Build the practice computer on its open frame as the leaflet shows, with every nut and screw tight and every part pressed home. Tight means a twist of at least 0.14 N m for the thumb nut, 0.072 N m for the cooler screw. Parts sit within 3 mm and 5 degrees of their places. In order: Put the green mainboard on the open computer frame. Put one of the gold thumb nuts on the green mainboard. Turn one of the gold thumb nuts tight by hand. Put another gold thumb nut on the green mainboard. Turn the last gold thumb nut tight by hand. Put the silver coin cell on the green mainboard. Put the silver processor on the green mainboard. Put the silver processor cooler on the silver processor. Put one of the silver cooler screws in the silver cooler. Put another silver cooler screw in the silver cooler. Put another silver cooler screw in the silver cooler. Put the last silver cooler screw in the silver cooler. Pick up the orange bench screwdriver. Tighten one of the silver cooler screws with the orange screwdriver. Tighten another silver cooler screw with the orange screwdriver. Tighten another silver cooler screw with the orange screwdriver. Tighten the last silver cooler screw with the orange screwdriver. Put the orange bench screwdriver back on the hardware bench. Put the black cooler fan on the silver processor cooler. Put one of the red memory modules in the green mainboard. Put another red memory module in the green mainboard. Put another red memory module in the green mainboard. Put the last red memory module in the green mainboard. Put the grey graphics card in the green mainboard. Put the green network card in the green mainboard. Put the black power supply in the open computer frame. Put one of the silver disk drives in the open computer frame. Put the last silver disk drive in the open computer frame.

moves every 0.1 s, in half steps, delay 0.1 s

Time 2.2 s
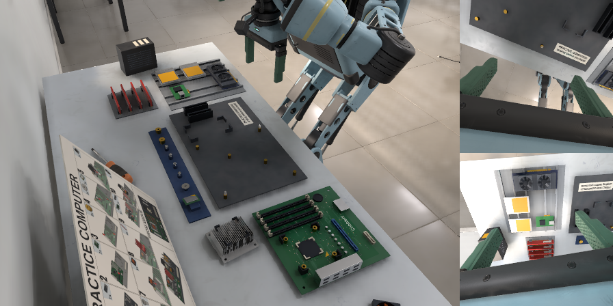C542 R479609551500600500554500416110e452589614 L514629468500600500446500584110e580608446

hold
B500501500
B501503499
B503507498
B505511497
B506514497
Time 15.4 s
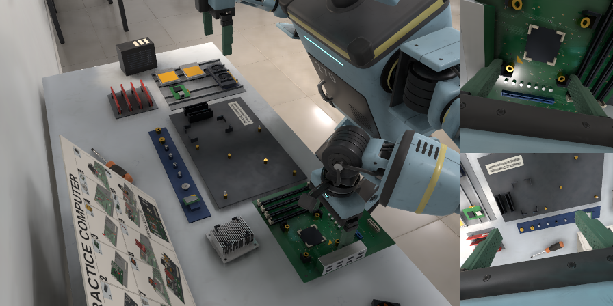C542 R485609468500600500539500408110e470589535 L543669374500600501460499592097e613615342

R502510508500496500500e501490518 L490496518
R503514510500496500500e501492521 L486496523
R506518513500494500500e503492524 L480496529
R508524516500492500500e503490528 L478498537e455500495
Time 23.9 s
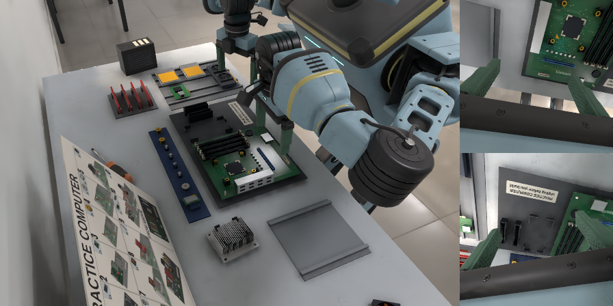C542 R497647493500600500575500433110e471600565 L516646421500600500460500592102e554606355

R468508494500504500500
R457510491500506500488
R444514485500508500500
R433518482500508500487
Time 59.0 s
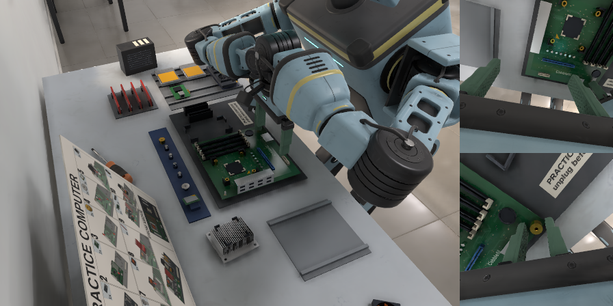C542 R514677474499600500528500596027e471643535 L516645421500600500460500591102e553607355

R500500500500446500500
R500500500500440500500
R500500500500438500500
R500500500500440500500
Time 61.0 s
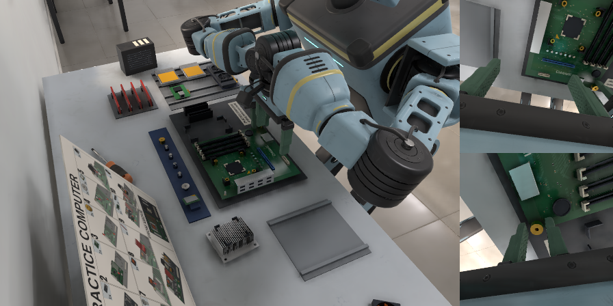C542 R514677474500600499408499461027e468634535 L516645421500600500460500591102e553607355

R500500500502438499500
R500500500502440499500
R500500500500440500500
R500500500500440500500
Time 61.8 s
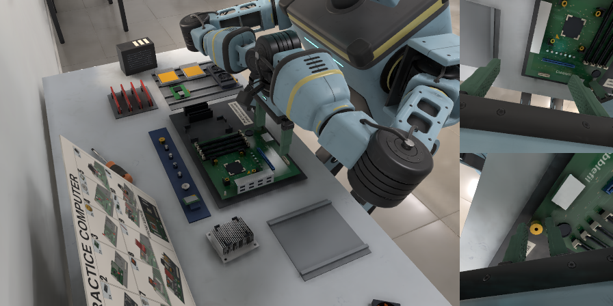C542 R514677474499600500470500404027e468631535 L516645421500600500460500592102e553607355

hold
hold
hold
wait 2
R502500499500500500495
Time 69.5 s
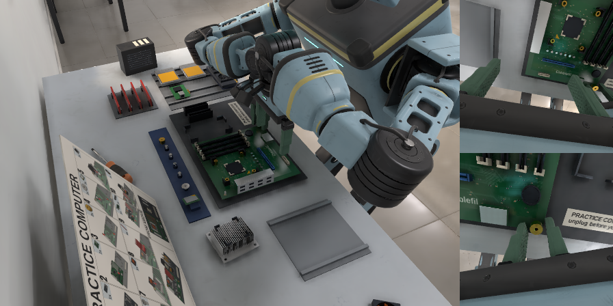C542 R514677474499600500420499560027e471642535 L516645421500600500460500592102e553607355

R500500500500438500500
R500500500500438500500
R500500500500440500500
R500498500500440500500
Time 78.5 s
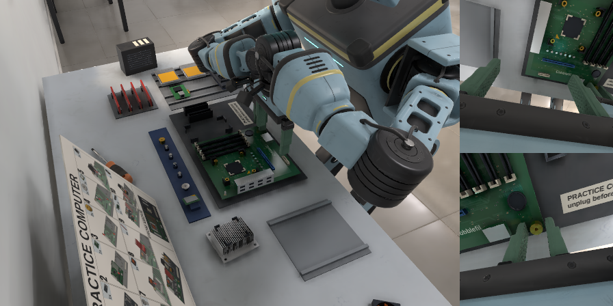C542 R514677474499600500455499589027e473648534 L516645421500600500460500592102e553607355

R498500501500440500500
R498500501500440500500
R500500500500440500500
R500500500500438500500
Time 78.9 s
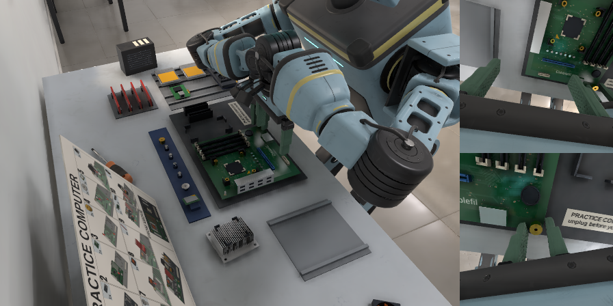C542 R514678474499600500420499560027e472646535 L516645421500600500460500592102e553607355

R500500500500438500500
R500500500500440500500
R502500499500440500500
R502498499500440500500
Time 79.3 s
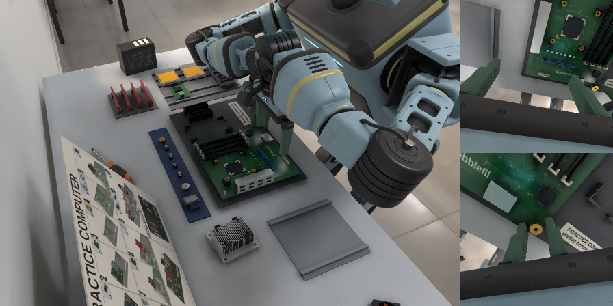C542 R514678474499600500402499518027e471643535 L516645421500600500460500591102e553607355

R500498500500438500500
R500500500500438500500
R500502500502440499500
R500500500502440499500
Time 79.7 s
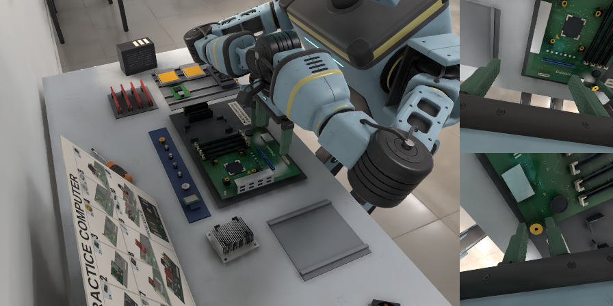C542 R514677474499600499404499472027e470641535 L516645421500600500460500592102e553607355

R500500500500440500500
R500500500500440500500
R500500500500440500500
R499500498500440500500
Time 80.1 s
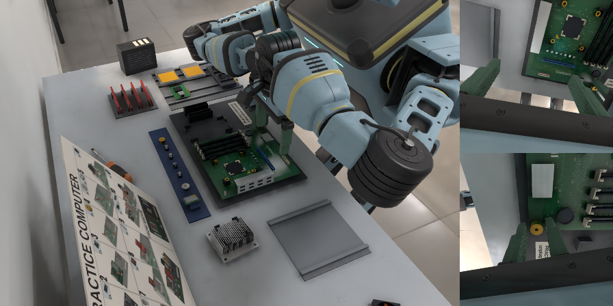C542 R514677474500600500427499432027e470639535 L516645421500600500460500592102e553607355

R500500500500438500500
R500500500500438500500
R500500500500452500500
R500500500500476500500
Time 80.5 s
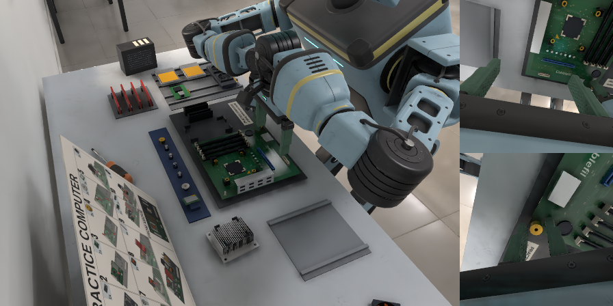C542 R514677474500600499464499407027e469637535 L516645421500600500460500592102e553607355

hold
hold
R498500501
hold
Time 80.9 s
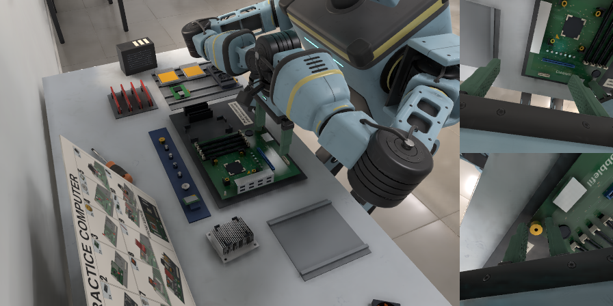C542 R514678474500600499470499405027e469637536 L516645421500600500460500592102e553607355

hold
hold
R500500500500500500495
hold
R500500500500500500495
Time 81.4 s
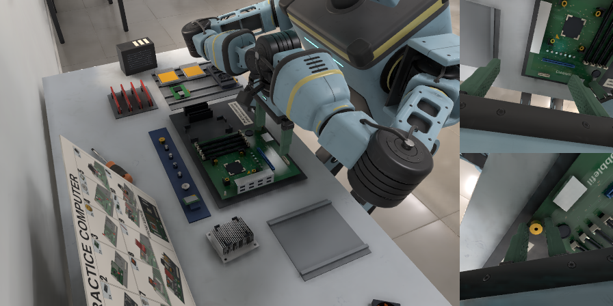C542 R513677474500600499470499405022e469637536 L516645421500600500460500591102e553607355

R500500500500500500495
R500500500500500500495
R500500500500500500495
hold
R500500500500500500495
R500500500500500500504
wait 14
R500500500500514500500
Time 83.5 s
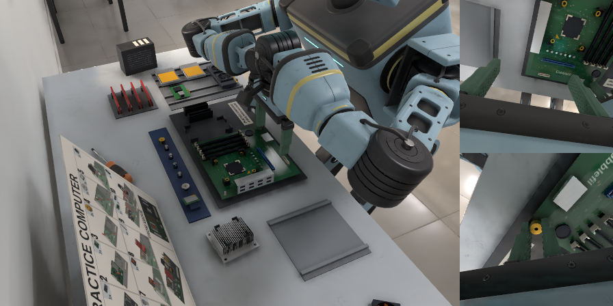C542 R513677474500600499470499405016e469637536 L516645421500600500460500591102e553607355

R500500500500546500500
R500500500500570500500
R500500500500578500500
R500500500500578500500
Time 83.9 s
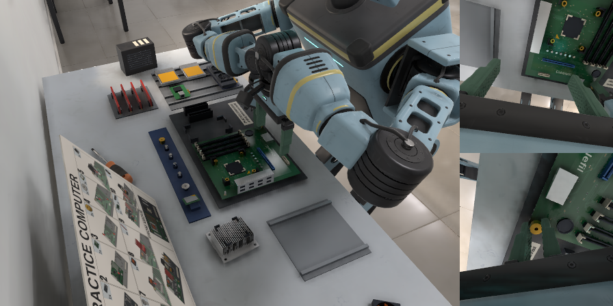C542 R514678474500600500437499422016e470639536 L516645421500600500460500591102e553607355

R500500500500578500500
R500500500500578500500
R500500500498580501500
R500500500498578501500
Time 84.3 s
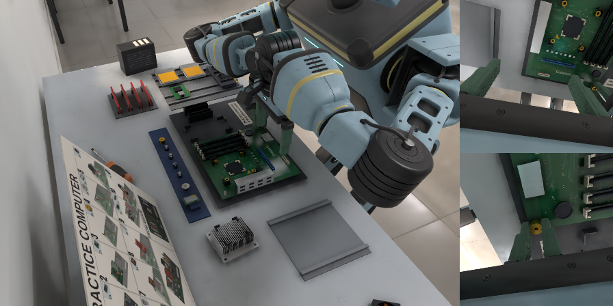C542 R514678474499600500404499472016e471643535 L516645421500600500460500592102e553607355

R500500500500578500500
R500500500500578500500
R500500500500578500500
R500500500500578500500
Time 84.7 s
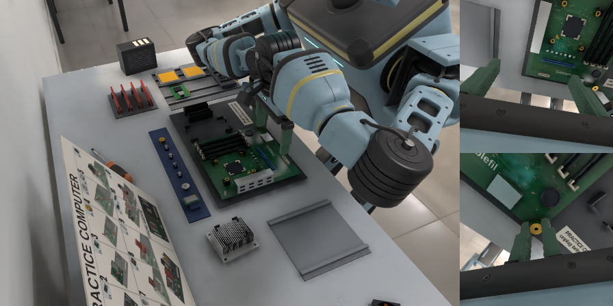C542 R514678474499600500405499530016e472646535 L516645421500600500460500591102e553607355

R500500500500578500500
R500500500498580501500
R500500500498580501500
R500500500500578500500
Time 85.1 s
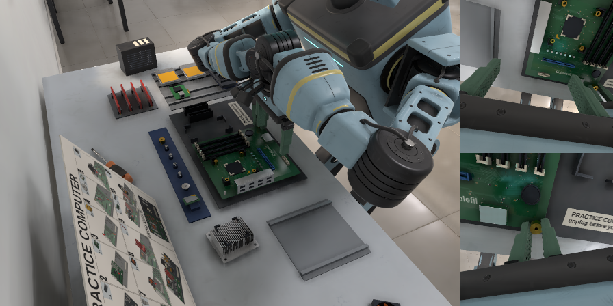C542 R514678474499600500439499579016e474650534 L516645421500600500460500591102e553607355

R500500500500578500500
R500500500500578500500
R500500500500578500500
R500500500500578500500
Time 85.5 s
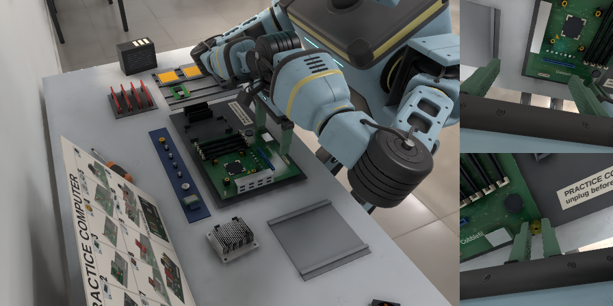C542 R514678474499600501493499600016e476654533 L516645421500600500460500591102e553607355

R500500500500564500500
R500500500500532500500
R500500500500508500500
hold
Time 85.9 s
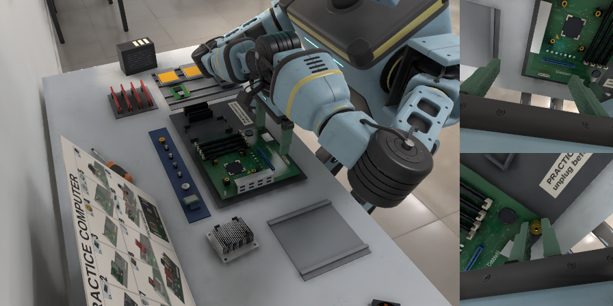C542 R514678474499600501530499595016e476654533 L516645421500600500460500592102e553607355

hold
R500500500500500500514
R500500500500500500511
hold
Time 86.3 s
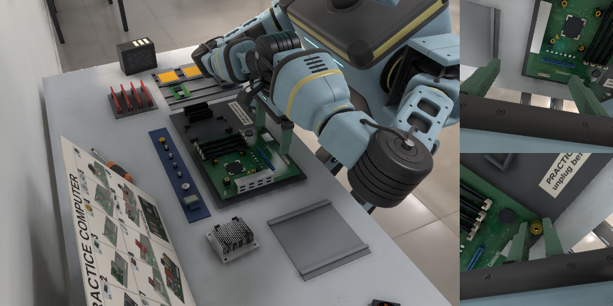C542 R514678474499600501530499595030e476654533 L516645421500600500460500592102e553607355

hold
hold
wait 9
R500500500500488500500
R500500500500464500500
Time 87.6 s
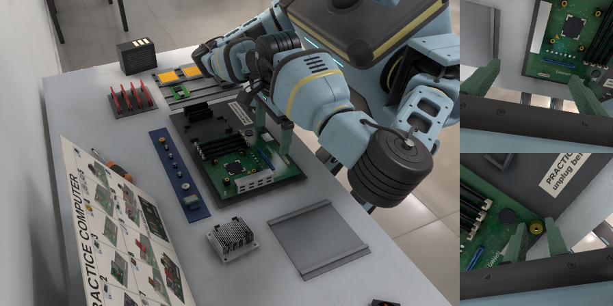C542 R514678474499600501527499596027e476654533 L516645421500600500460500591102e553607355

R500500500500446500500
R500500500500440500500
R498500501500438500500
R498500501500440500500
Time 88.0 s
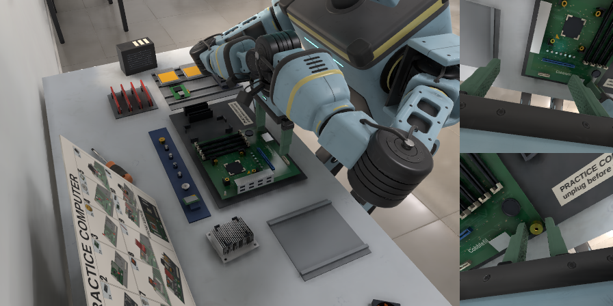C542 R514678474499600501483499599027e475651534 L516645421500600500460500591102e553607355

R500500500500440500500
R500500500500440500500
R500500500500440500500
R500500500500438500500
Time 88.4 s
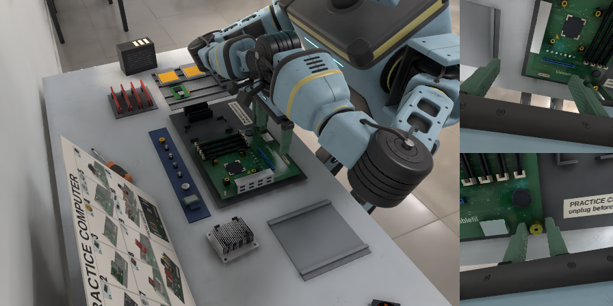C542 R514678474499600500441499581027e473648534 L516645421500600500460500591102e553607355

R500500500500438500500
R500500500500440500500
R500500500500440500500
R500500500502440499500
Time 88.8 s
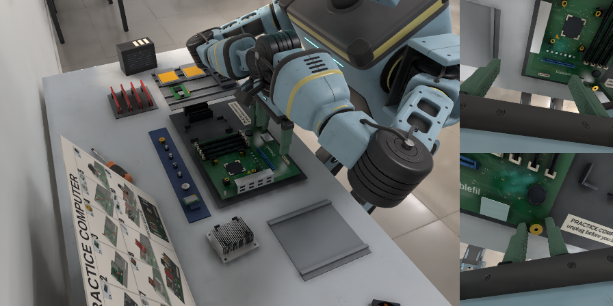C542 R514678474499600500411499546027e472646535 L516645421500600500460500592102e553607355

R502500499500440500500
R501500497500440500500
R500500500500438500500
R498498501500438500500
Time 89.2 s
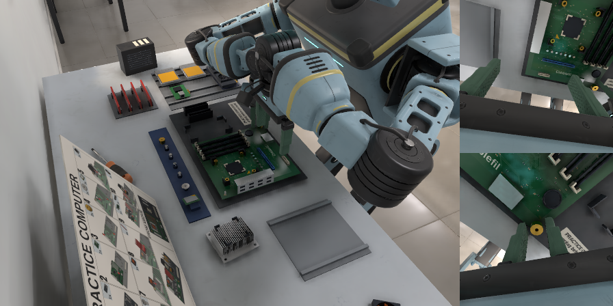C542 R514678474499600500400499501027e471643535 L516645421500600500460500591102e553607355

R500500500500440500500
R500500500500440500500
R500500500500440500500
R500500500500440500500
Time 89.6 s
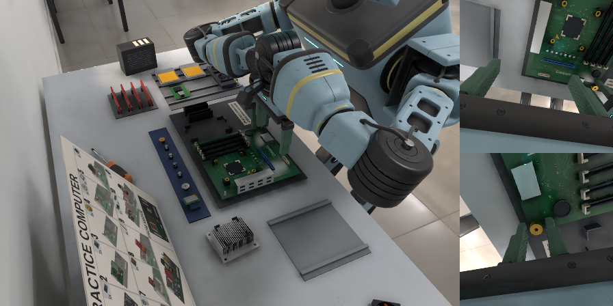C542 R514678474499600499410499456027e470641535 L516645421500600500460500592102e553607355

R500500500500438500500
R500500500502438499500
R500500500502440499500
R500500500500440500500
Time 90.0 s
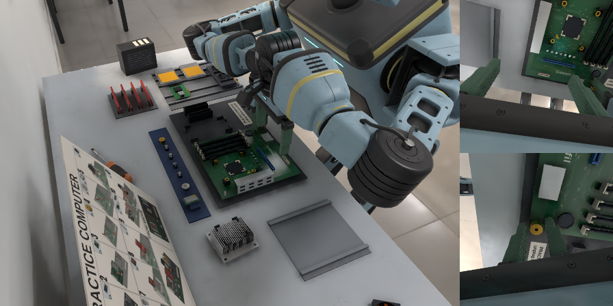C542 R514678474500600500440500420027e470639535 L516645421500600500460500592102e553607355

R500500500500440500500
R500500500500450500500
R498500501500476500500
hold
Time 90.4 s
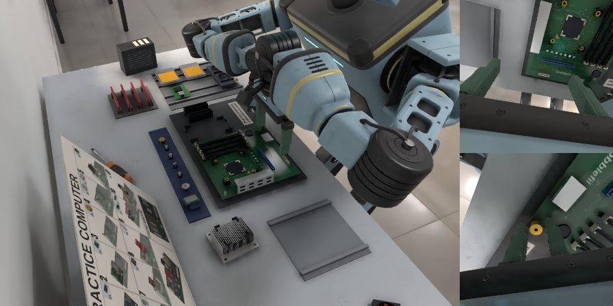C542 R514678474500600499470499405027e469637536 L516645421500600500460500591102e553607355

R500500500500500500500
hold
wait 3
R500500500500500500495
hold
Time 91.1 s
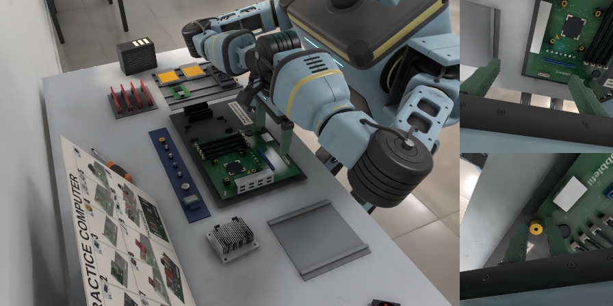C542 R514678474500600499470499405022e469637536 L516645421500600500460500591102e553607355

R500500500500500500495
hold
R500500500500500500495
hold
R500500500500500500495
R500500500500500500504
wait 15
R500500500500516500500
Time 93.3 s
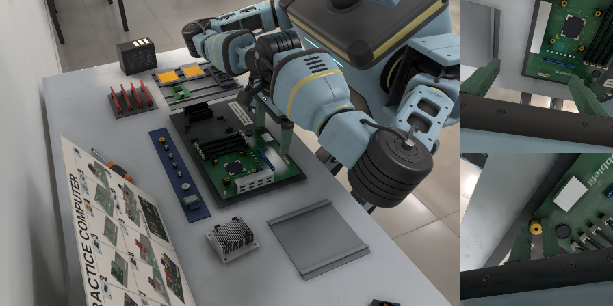C542 R514678474500600499470499405016e469637536 L516645421500600500460500591102e553607355

R500500500500546500500
R500500500500570500500
R500500500500578500500
R500500500498578501500
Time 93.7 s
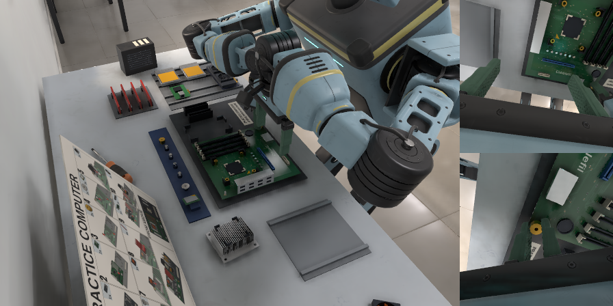C542 R514678474500600500437499423016e470640535 L516645421500600500460500591102e553607355

R500500500498578501500
R500500500500578500500
R500500500500578500500
R500500500500580500500
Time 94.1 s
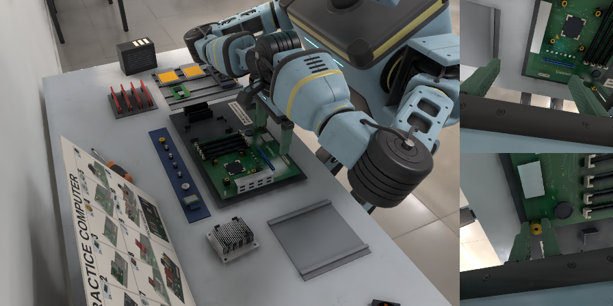C542 R514678474499600500404499472016e471643535 L516645421500600500460500592102e553607355

R500500500498578501500
R500500500498578501500
R500500500500578500500
R500500500500578500500
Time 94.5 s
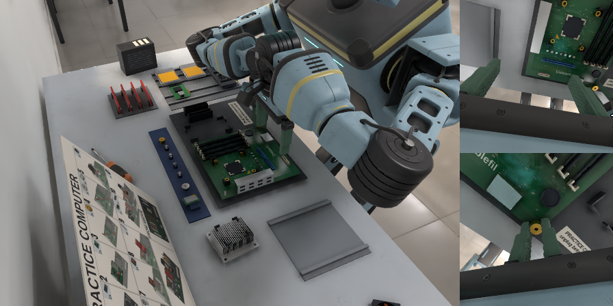C542 R514678474499600500405499531016e473647535 L516645421500600500460500592102e553607355

R500500500500578500500
R500500500500578500500
R500500500500578500500
R500500500500580500500
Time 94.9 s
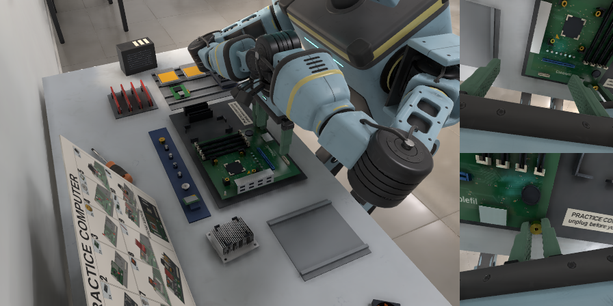C542 R514678474499600501439499579016e474651534 L516645421500600500460500591102e553607355

R500500500498578501500
R500500500498578501500
R500500500500578500500
R500500500500578500500
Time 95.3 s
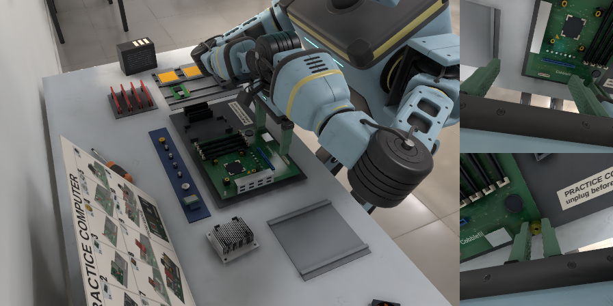C542 R514678474499600500494499600016e476654533 L516645421500600500460500591102e553607355

R500500500500564500500
R500500500500532500500
R500500500500508500500
hold
